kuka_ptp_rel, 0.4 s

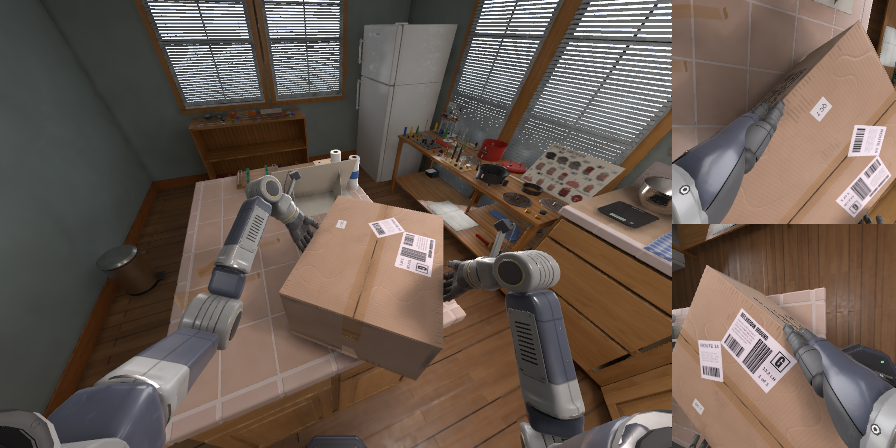R joints 65 32 -53 114 45 -96 119, 490 -232 1193, 53 74 -40, 15 -55 -82, 29, tips 56 104 74, 26 142 98, 3 153 102, -19 145 97, -41 123 84. L joints 6 57 -20 57 48 -97 81, 603 23 1187, -23 -88 -41, -43 -29 86, 32, tips 55 -104 74, 27 -146 93, 5 -156 99, -16 -146 96, -37 -122 86. Torso joints 803. Base. Head 0 41. Camera 120 -1 1672, 75 0 -66, 0 -100 0

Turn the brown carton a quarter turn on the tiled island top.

R: PTP_REL {A1 2.34, A2 -4.76, A3 -2.82, A4 6.31, A5 -6.91, A6 -1.28, A7 5.73}
R: GRIP(11.8)
R: SET_index({index_x 1.0, index_y 0.3, index_z 0.4})
R: SET_middle({middle_x 1.2, middle_y -1.0, middle_z 0.3})
R: SET_little({little_x 0.5, little_y -1.1, little_z 1.1})
L: PTP_REL {A1 -0.96, A2 7.81, A3 0.00, A4 -14.78, A5 2.08, A6 0.02, A7 -11.01}
L: GRIP(14.9)
L: SET_index({index_x -0.3, index_y 2.6, index_z 1.9})
L: SET_middle({middle_x -0.5, middle_y 2.2, middle_z 2.5})
L: SET_ring({ring_x -1.2, ring_y -0.1, ring_z 0.7})
L: SET_little({little_x -2.2, little_y -0.5, little_z -0.6})
